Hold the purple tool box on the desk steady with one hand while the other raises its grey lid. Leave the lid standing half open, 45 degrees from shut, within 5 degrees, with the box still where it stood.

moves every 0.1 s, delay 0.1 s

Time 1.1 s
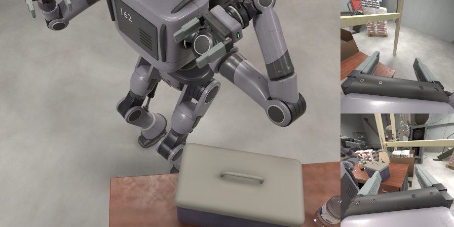C555 R413648448540507409409490459094e382713519 L508636395418529450449505586094e578675381

hold
Re497497508
Re492492520
Re489487529
Re490485531
Re491484530
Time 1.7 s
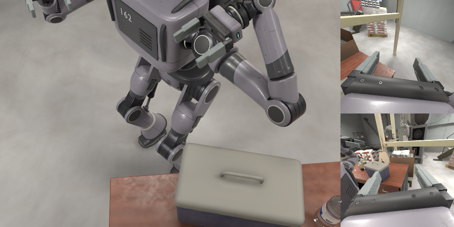C555 R413648448540507409409490459094e379708529 L508636395418529450449505586094e578675381

Re492482529
R500501499500500500460e494483524 L500499498500499500460
R502503495500499500460e497490510 L501494490501496500460
R505506489501499500460 L503490481501493500482
R509509483501498500500 L505486472502489501500
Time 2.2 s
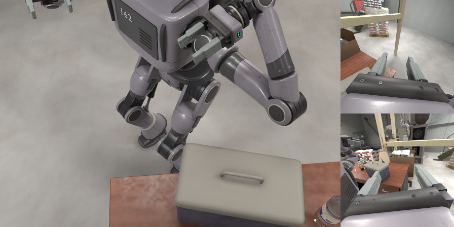C555 R414649445541507409410490458079e376702537 L509634391421529446445504583054e578673382

R512511479501498500465 L508483466502486501500
R515514476502498500500 L510481461503483501500
R516515475502498500500 L512481459503481501500
R518516476501498500500 L514482459503481501500
R519517477501498500500 L516485461503481501500
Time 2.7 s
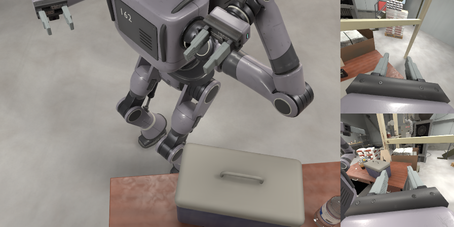C555 R422657432545510411412491454044e377704526 L515624369442532425421499561046e581666385

R520517478502498500500 L517487463503481501500
R521518479502498501500 L518489465502480501500
R522518481502498501500 L519492467502480501500
R523519482502498500500 L520494469503480502500
R524518483501498500500 L520496471503481502500
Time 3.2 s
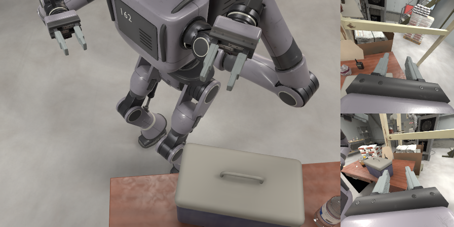C555 R432666422548513413413492451044e380708516 L524620353467535412406495533046e582659387

R525519484501498500500 L521498473503481501500
R525519485502497500500 L521501475503481501500
R525519486 L521503478503481501500
R526519488501498500500 L521505481503481501500
R527520490502498500500 L522507483503481501500
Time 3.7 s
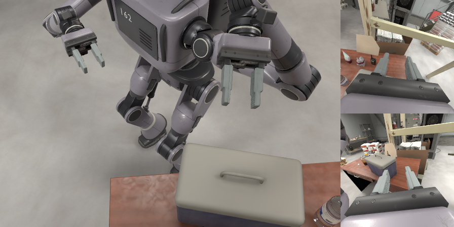C555 R446676414552515416415493447044e387714507 L535620340498540408400492499046e582654388

R527520491502497500500 L521510485503481501500
R528520492502497501500 L520511486503481500500
R528520494502498501500 L519513489503481500500e503492506
R528520494502498500500 L519515491503481501500e506488511
R528520493502497500500 L519517494503481501500e507486514
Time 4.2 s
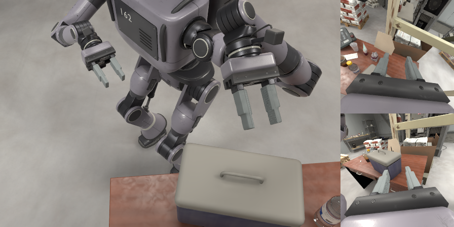C555 R462687410556518419418495443044e395720500 L547627333530545416408491462046e582651390

R527520491502497500500 L517519496503481501500e505484514
R526519487502497500500 L516521498503481501500e504482515
R524519485 L515522499503481501500e501480514
R523519484501498501500 L514525501503481501500e498479512
R523519484502497500500 L512527503503481501500e496480510
